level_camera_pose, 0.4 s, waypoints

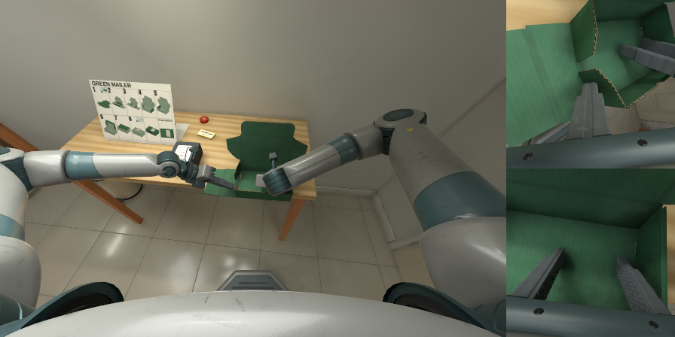R 83 632 415, 5 84 54, 100 0 -8, 79. L -100 612 384, 68 72 14, 73 -64 -24, 0. Base. Head 0 52. Camera 1472, 0 79 61, 100 0 0
R521658354505584554600500492079 L475653346568572514573436476000 B500500500 E500500

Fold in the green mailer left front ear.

R521660354505585553600500492080 L482653348568572514573436476000
